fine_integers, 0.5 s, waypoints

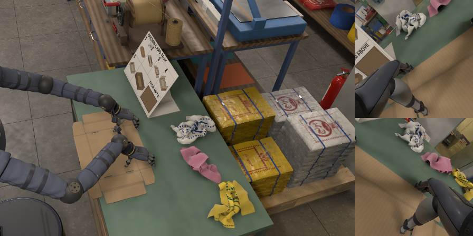R 671 -122 856, -4 0 -100, 100 -1 -4, 96, tips 15 -12 123, 21 106 124, 4 108 125, -13 107 122, -28 104 102. L 672 107 857, -5 0 -100, -100 1 5, 96, tips 15 12 123, 21 -106 124, 4 -108 125, -13 -107 122, -28 -104 102. Base. Camera 313 -1116 2270, 33 62 -72, 93 -36 11
67067,-12196,85613,-22134,-21945,463,9600,1498,-1202,12307,2111,10625,12402,398,10792,12487,-1253,10670,12162,-2815,10437,10222,67236,10657,85667,21865,-22103,-527,9600,1503,1201,12308,2113,-10619,12404,397,-10794,12487,-1255,-10690,12154,-2815,-10436,10222,0,0,0

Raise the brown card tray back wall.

61214,-12239,85529,-22093,-21883,579,9600,1493,-1192,12310,2112,10562,12425,397,10494,12586,-1256,10666,12164,-2816,10434,10224,61436,10702,85639,21795,-22054,-629,9600,1503,1196,12309,2111,-10564,12424,397,-10477,12601,-1256,-10692,12153,-2815,-10435,10223,-3,1,-5
